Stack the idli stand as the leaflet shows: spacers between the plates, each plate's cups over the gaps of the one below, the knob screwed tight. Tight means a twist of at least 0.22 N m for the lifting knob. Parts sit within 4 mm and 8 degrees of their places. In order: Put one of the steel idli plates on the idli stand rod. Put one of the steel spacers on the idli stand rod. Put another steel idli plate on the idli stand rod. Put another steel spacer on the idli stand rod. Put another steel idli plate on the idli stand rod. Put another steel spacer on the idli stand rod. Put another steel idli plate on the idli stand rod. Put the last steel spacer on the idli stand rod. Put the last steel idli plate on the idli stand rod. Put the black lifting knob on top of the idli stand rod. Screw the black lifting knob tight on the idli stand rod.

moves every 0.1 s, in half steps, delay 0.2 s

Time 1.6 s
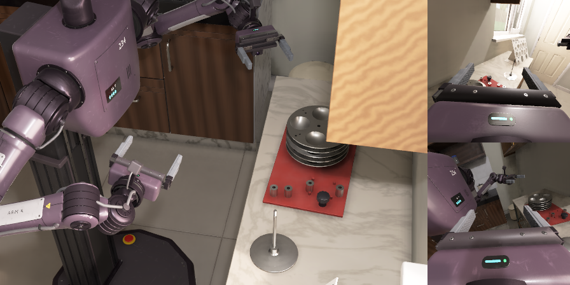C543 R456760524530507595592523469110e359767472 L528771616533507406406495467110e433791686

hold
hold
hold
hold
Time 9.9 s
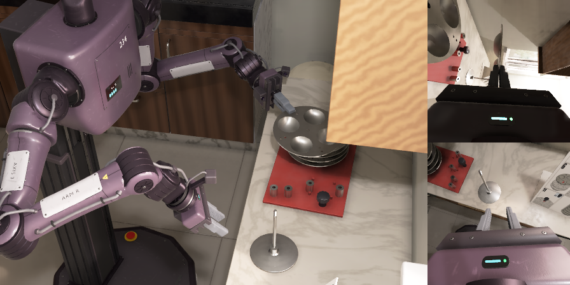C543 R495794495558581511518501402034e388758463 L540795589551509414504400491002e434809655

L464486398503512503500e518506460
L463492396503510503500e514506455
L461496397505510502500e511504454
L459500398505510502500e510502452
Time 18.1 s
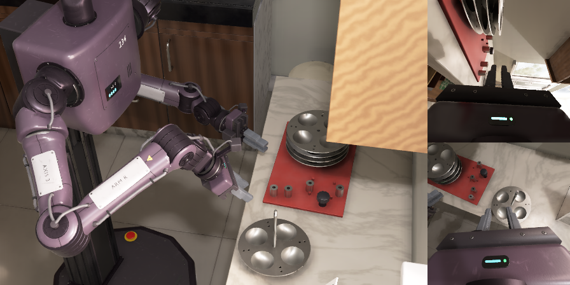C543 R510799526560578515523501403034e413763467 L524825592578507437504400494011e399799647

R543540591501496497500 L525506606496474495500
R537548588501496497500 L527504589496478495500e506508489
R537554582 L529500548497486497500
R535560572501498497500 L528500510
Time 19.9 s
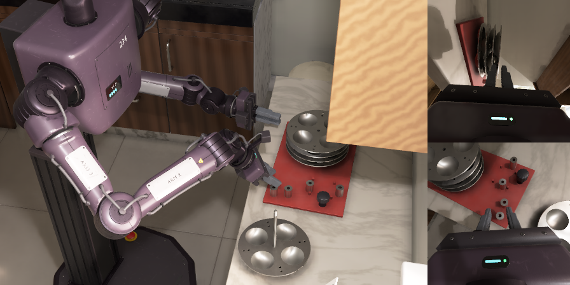C543 R529829563562576519528501404034e436779490 L535826619591500458500400500011e400800647

hold
hold
R498512501
R500526500
R498536501
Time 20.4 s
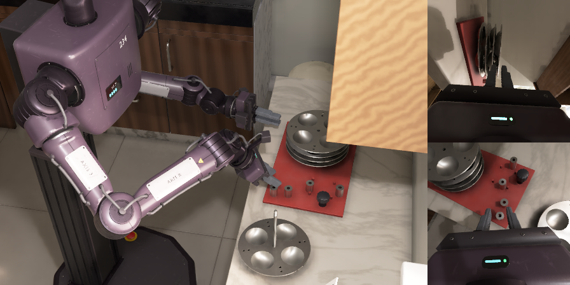C543 R529829563562576519528501404034e436779490 L535827619591500458500400500011e400800647

R498536501499498498473
R498530501
R498520501500500500500
R498510501
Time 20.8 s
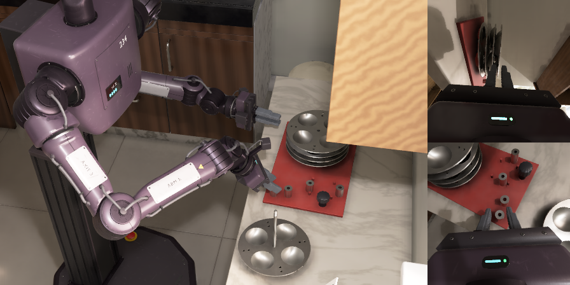C543 R529836563562576519528500404034e435780490 L535827619591500458500400500011e400800647

hold
hold
R497498499500500500490
R497498499500500500490
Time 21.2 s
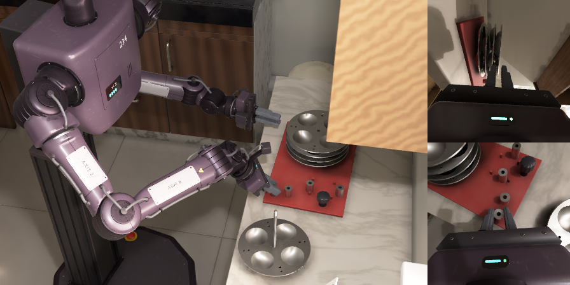C543 R530839563562576519528500404022e435781491 L535827619591500458500400500011e400800647

R497498499500500500490
hold
hold
hold
R498498501
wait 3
R498478501
R498454501
R500430494500502500500
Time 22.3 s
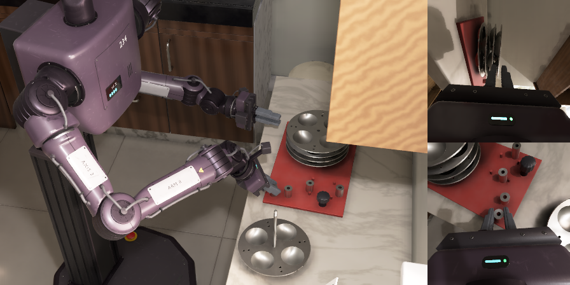C543 R529839563562576519528500404021e435781491 L535827619591500458500400500011e400800647

R499412487500506500500
R500400480499508498500
R500398478499510498500
R500398470501512497500
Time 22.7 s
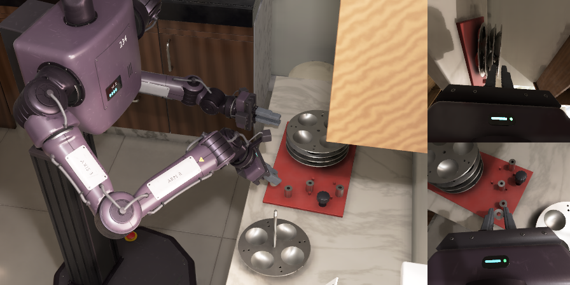C543 R530825562562576518526501404021e437778490 L535827619591500458500400500011e400800647

R499404457499514498500
R497418436499514498500
R496432419499516498500e494454459
R493452401501516497500e474436439
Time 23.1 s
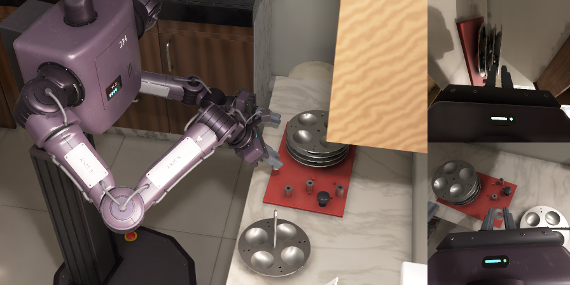C543 R530806556565575513519501402021e440773489 L535827619591500458500400500011e400800647

R491468391501516497500e456450438
R488482390501514497500
R487492397501514497500
R489502413499512498500 L498498501
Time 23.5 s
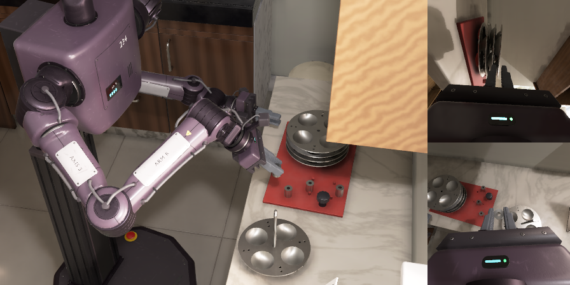C543 R529792534568573505506500400021e435762477 L535827619591500458500400500011e400800647

R492510434499510498500
R496520465
R498522490
R498514501
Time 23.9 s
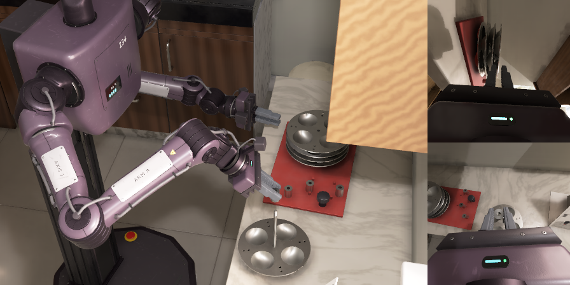C543 R527793515569573499497501400021e423761470 L535826618591500458500400499011e400800647

hold
hold
hold
hold
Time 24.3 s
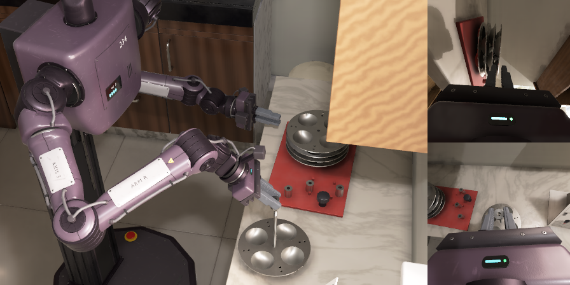C543 R527796513569572498497501400021e421762470 L535826618591500458500400500011e400800647

hold
hold
R499498503
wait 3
R498500501
R500504500
R500508500
R500508500
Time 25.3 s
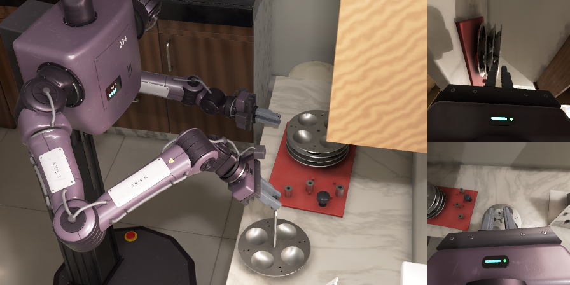C543 R527796514569572498497501400021e421762470 L535826618591500458500400500011e400800647

R500506500
hold
hold
hold
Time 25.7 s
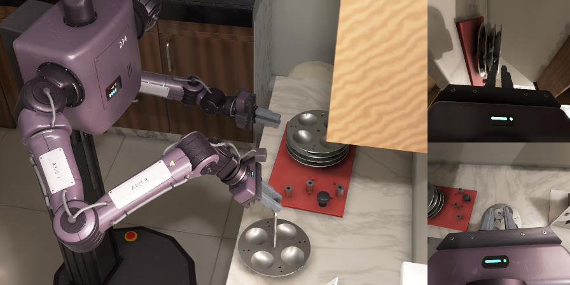C543 R528798513569572498497501400021e421763470 L535826618591500458500400499011e400800647

R496500502 L501498502
R497506503 L504498500
R497508503 L508496499
R496508502 L508496499
R496510502 L508498499
R498510501 L506500498
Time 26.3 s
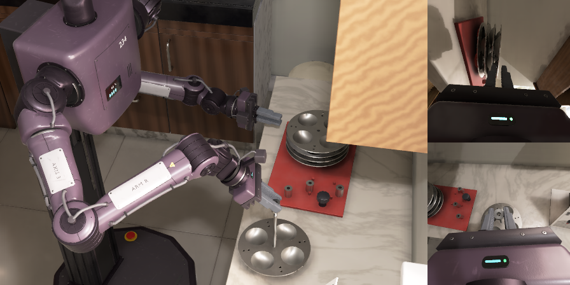C543 R528799513569572498497501400021e421763470 L536826618591500458500400500011e401800647

R498508501 L506498498
R496508502 L507496497
R496508502 L506498498
R495508504 L502498499
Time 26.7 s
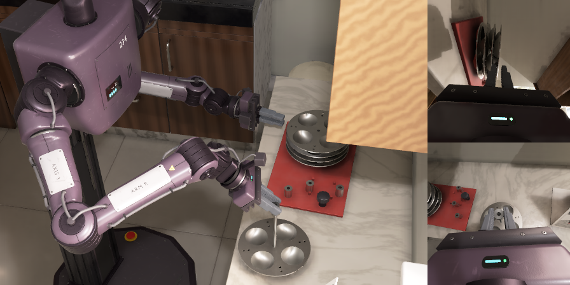C543 R527802513569572498497501400021e420764470 L537826618591501458500400500011e403801646

R495508504
R498508501
R498508501
hold
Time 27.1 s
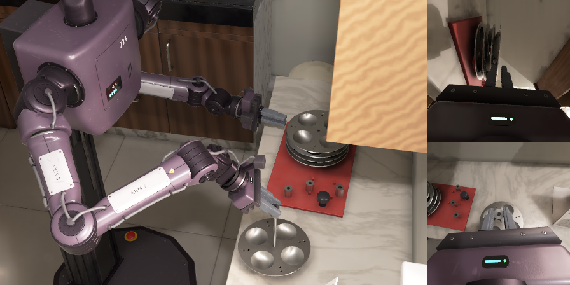C543 R527804514569572498496501400021e419765470 L539826617591500458500400499011e403802646

hold
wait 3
L501500502
hold
hold
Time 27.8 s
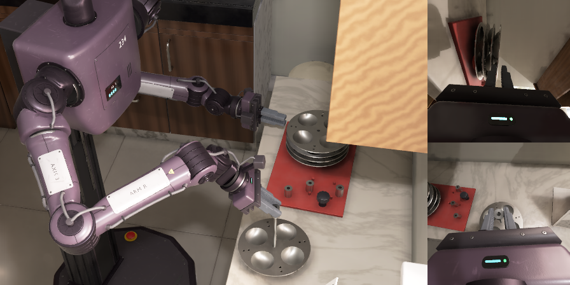C543 R527804513570572498496501400021e419765470 L539826617591500458500400500011e403802646

hold
R498522501501500508500
R498538501501500513500
R501548502499500509500
R496558502
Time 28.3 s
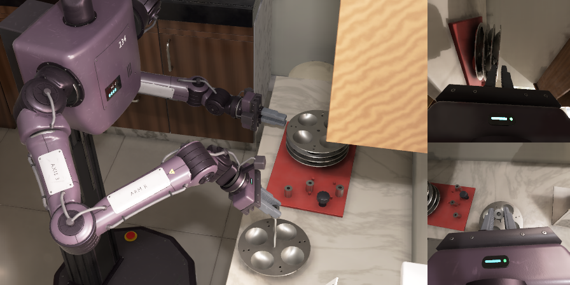C543 R527806513568573498497501400021e419765470 L539826617591500458500400500011e404802646

R496564502500500500500 L504500498
R498566501 L511500495
R500566500 L518500492
R500562500 L522500491500500500496
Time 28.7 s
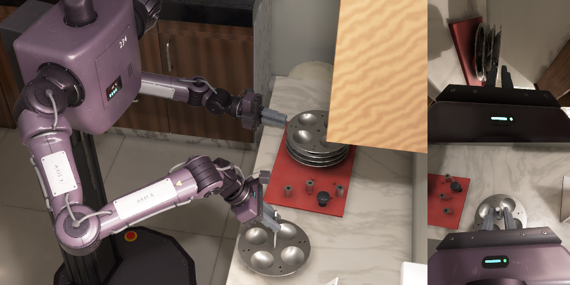C543 R527819513565576498496500400021e419769472 L539826617591500458500400500011e404802646

R501546502 L520500491
R499530503 L517498493
L507500497
R498502501
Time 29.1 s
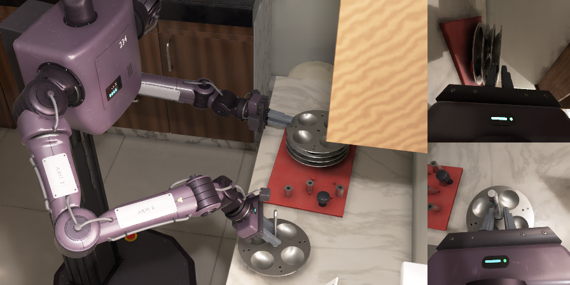C543 R528832513564576498497500400021e417773473 L544826615591500458500400499011e408804646

L498498501
R498498501500500500515 L498498501500500500495
hold
hold
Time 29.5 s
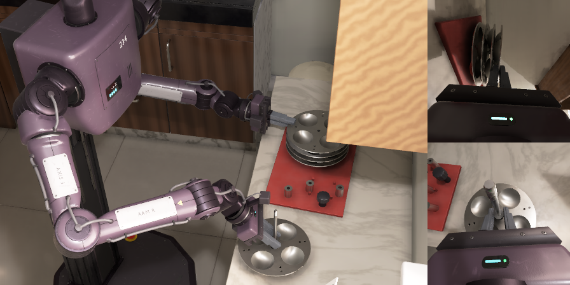C543 R528834513565576498497501400021e417773474 L545826614591500458500400499004e409805646

hold
hold
hold
R484482503 L498480501
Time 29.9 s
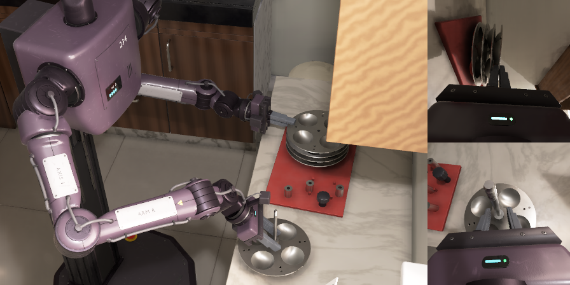C543 R528834513565576498496501400036e417773474 L545826614591501458500400500002e409805646

R468464501 L496460495
R453444492500498500500 L488442472500504500500
R441430484501494502500 L481432449501508502500e486496482
R437426470500490504500 L475426435503508501500
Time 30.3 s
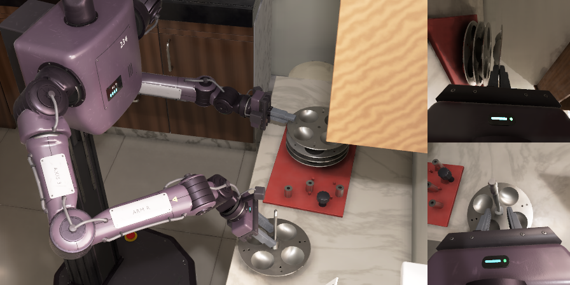C543 R525830514565576498497501400036e415772472 L545822614591501458501400499002e408804646

R439428458500488504503 L472428429503510503500
R440430456500486504500 L472432427502510504500e494496502
R441430458500484504500 L471436426502510504500e501500513
R442428460499484507500 L470444424503512503500e503502497
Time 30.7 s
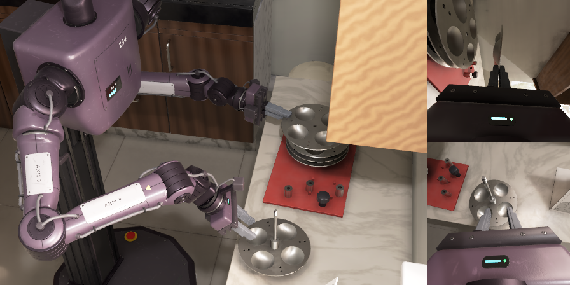C543 R510813506563578503505501400036e404763465 L540806599587505451504400496002e405803642

R445430458499486507496 L468450420503512503500e507504497
R457444464500490504500 L465460413502510504500e510504498
R468462475501492502500 L461472408502510504500e507506486
R484478487501496502506 L463482407502512504500e516510487
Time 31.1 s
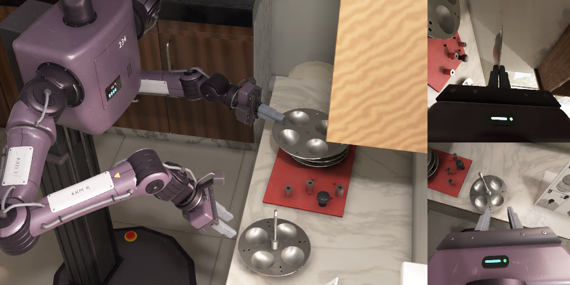C543 R499799498560580509514500401039e391751461 L534795583583509445507400494002e405803643

R495492498 L463486407502512504500e520510485
L465492406502510504500e527512486
L464494404502510504500e539516490
L462496405503510503500e542516480
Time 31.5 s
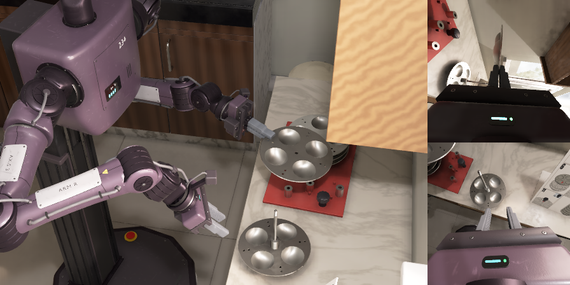C543 R495794494558581511518501402035e387747460 L525791559578514439511401491002e407804640

L462498405503510503500e544516471
L464496404502510504500e551514466
L469498411502508504500e558514469
L477516440502506504500e542508482
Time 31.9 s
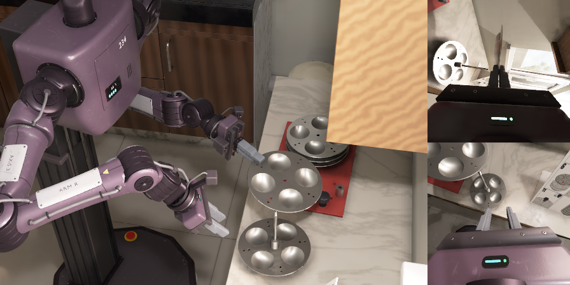C543 R495795494558581511518501402035e387747460 L518790540573518434513402487002e415808635

L485532469
L492530491
L494522502
L498510505
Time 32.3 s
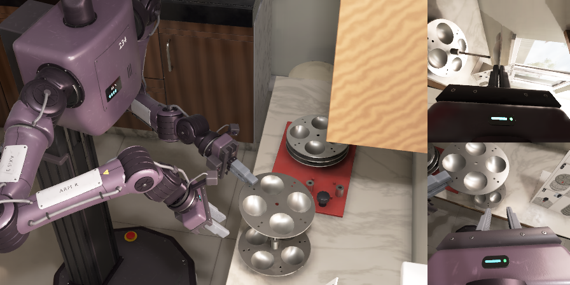C543 R495795494558581511518501402035e387747460 L513795525570521431515402485002e423809632

hold
hold
hold
hold
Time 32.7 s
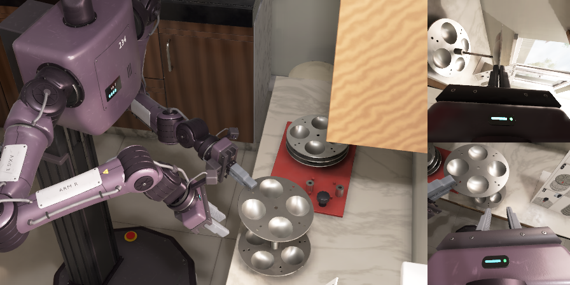C543 R495794494558581511518501402035e387747460 L513797525570521431515402485002e423809633

hold
L498496505
hold
L500498504
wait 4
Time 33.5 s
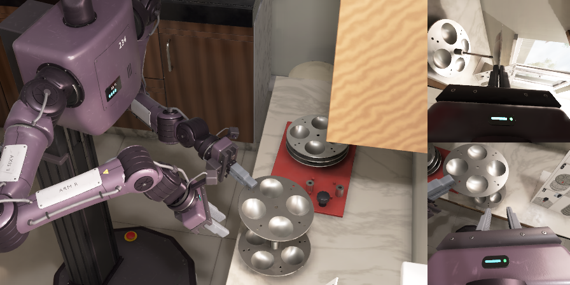C543 R495794494558581511518501402035e387747460 L513797526570521431515402485002e423809633

L497502503
L498506505
L500508504
L500504504
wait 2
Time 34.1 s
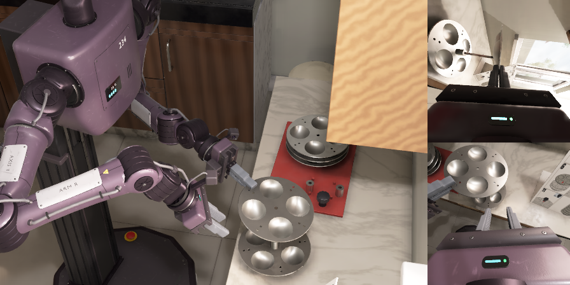C543 R495794494558581511518501402035e387747460 L513799526570521431515402485002e423809634

hold
L499502503
L497508503
L497510503
L499508503
